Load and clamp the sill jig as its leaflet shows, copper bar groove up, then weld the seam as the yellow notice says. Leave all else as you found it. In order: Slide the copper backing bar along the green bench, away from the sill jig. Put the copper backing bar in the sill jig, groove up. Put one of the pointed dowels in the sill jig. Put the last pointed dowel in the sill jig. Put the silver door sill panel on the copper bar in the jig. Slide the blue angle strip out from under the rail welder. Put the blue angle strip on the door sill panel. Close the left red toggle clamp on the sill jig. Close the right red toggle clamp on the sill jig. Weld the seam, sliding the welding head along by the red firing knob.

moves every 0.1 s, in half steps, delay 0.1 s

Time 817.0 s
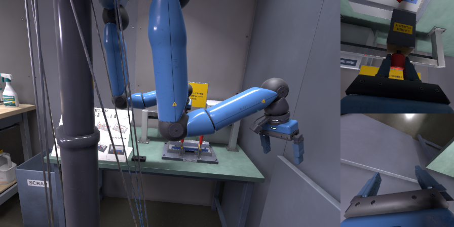C514 R600566380535593503455514588094e506542372 L523568509502570571400499504035e444543461

L516510500
L516510500
L516510500
L516510500
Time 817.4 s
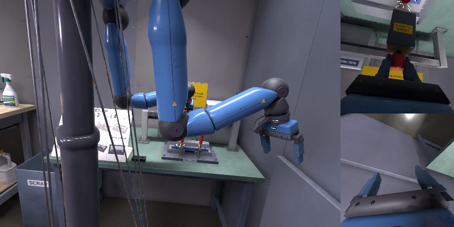C514 R600566380535593503455514588094e506542372 L526568509502570571400499504035e447542461

L515508502
L515510502
L516510500
L516510500
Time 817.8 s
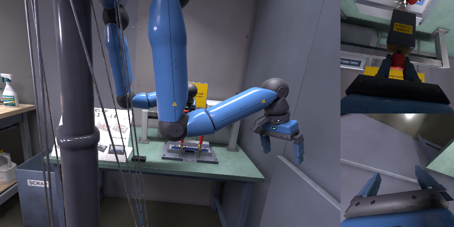C514 R600566380535593503455514588094e506542372 L529568509502570571400499504035e450542461

L516510500
L516510500
L516510500
L516510500
